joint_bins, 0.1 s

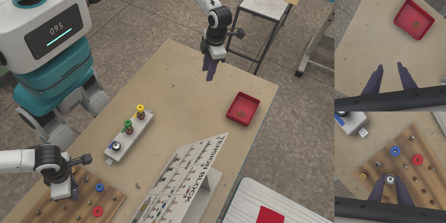R joints 105 60 -122 112 -90 70 2, 412 -296 26, 0 0 -100, 75 -66 0, 31. L joints 107 49 -111 79 103 -84 75, 534 338 130, 0 0 -100, 73 -68 0, 44. Torso joints 380. Base. Camera 801 -361 915, -30 48 -83, 82 58 3

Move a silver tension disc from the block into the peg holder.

127 128 128 128 128 127 128 48 128 128 128 128 128 128 128 87 128 128 128 128
